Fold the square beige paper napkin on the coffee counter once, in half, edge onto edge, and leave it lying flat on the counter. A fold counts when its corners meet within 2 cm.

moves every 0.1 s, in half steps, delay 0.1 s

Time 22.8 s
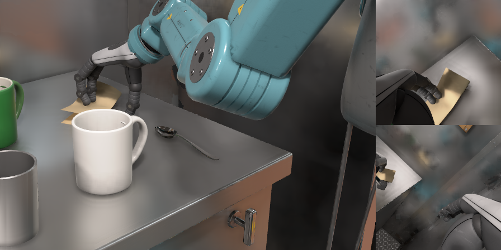C524 R541547505500600500430500571096t515488623i521606624m504606625e604554480 L467596487489599505590512457065t515495624i521415625m504415625e513550403

L497512502484500469500t500497500
L498508504491500482500
L498502501
hold
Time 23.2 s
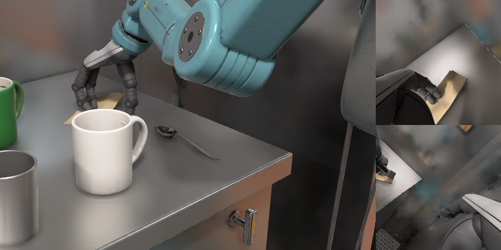C524 R541547505500600500430500571096t515488623i521606624m504606625e604554480 L467597487504600498590496457062t515492624i521415625m504415625e511546408

hold
L497506502502500503500t500497500i500503500m500503500
L493506504503500505500t500491500i500509500m500508500
L489506505t500487500i500512500m500512500
L487506506t500488500i500512500m500512500
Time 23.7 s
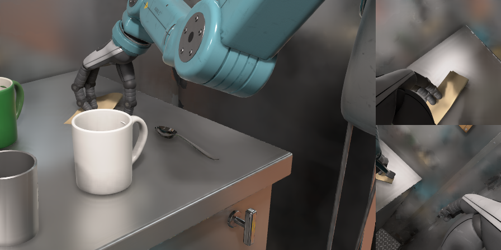C524 R541547505500600500430500571096t515488623i521606624m504606625e604554480 L466597488501600500590499457052t515487624i521420625m504420625e511546408

L487504506499500498500t500490500i500512500m500511500
L487504506497500495500t500491500i500512500m500511500
L486504504493500490500t500491500i500507500m500504500
L486504504493500486500t500494500i500505500m500505500
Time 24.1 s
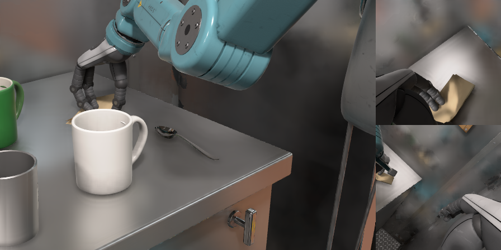C524 R541547505500600500430500571096t515488623i521606624m504606625e604554480 L463597489503600499590496457026t515475625i521434625m504434625e509544411

L492504503495500489500t500496500i500503500m500503500
Lt501497499m500501500
L499506498t501491498i500505499m500502499
Lt501487497i500507498m500503499
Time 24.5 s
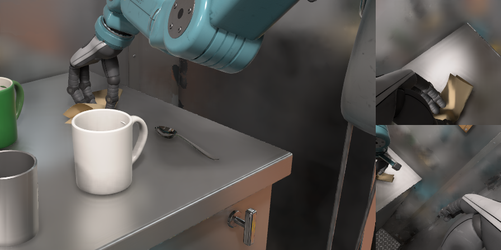C524 R541547505500600500429500571096t515488623i521606624m504606625e604554480 L462597490510599496590490457021t515473625i521437626m504436625e508541413

Li500508498
Lm500503499
Lt500492498
hold
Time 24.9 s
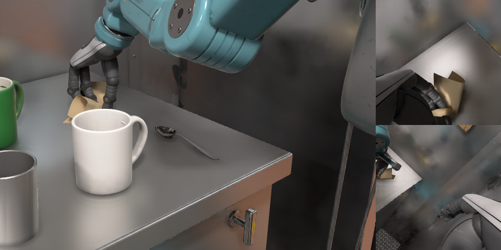C524 R541547505500600500430500571096t515488623i521606624m504606625e604554480 L462597490510599496590489457009t516465623i521443624m504439624e508541413

Lt500495499m500502500
L500502500t500497499i499501500
Lt500499499
Lt500499500i500500501
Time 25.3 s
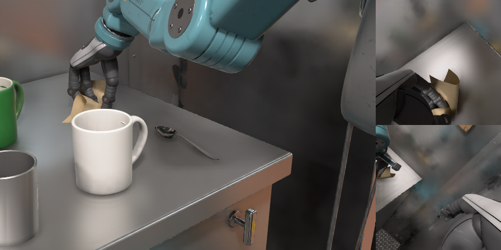C524 R541547505500600500430500571096t515488623i521606624m504606625e604554480 L462597490510599496590489457008t516465623i521443624m504440624e508541413

Lt500501500i500499500m500500501
Lt500501501
hold
Li500499501
Lt500501500
L502504499i500498501
L507504496502500506500t500507501i501492501m500493501
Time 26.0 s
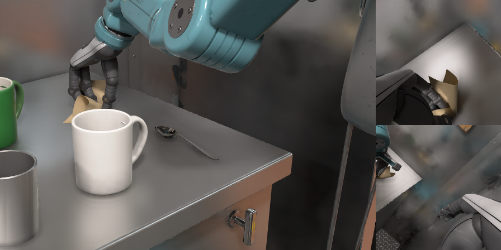C524 R541547505500600500429500571096t515488623i521606624m504606625e604554480 L462597490509599496590490457009t516466624i521443625m504441625e508542413

L513504494504500509500t500514501i501483501m500485501
L516504492503500508500t500518500i500480500m500485500
L513504491502500503500i500481500m500484500e502510482
L512504492i500486500m500487500
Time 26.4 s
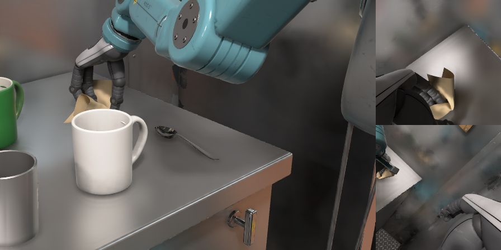C524 R541547505500600500429500571096t515488623i521606624m504606625e604554480 L465597489504600498590495456039t515481625i521428625m504427625e509545409

L510504493i500490500m500490500
L507504496i500494500
hold
Li500499500
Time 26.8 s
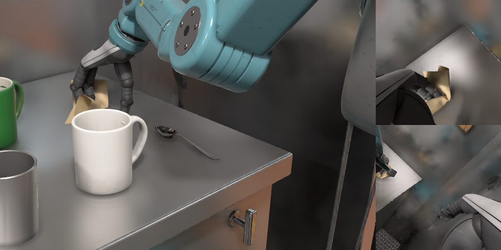C524 R541547505500600500430500571096t515488623i521606624m504606625e604554480 L466597488504600498590496456055t515486624i521416625m504416625e510545408

Lm500500501
Li500501500m500501501
L497498502i500502500m500502501
L497492502i500503500m500502501
L501482502499498498500m500503500
L508474497i500503500
